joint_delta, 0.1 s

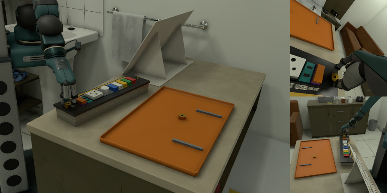R joints 89 18 130 -5 0, 83 -472 66, 0 0 -100, 2 -100 0, 3, tips 6 34 124, 26 60 126, 6 44 70. Torso joints 559. Base. Camera -97 -1274 475, 44 79 -43, 89 -46 6

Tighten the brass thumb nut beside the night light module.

R501500500500499497t501504499i499495498m500500499 B500500500
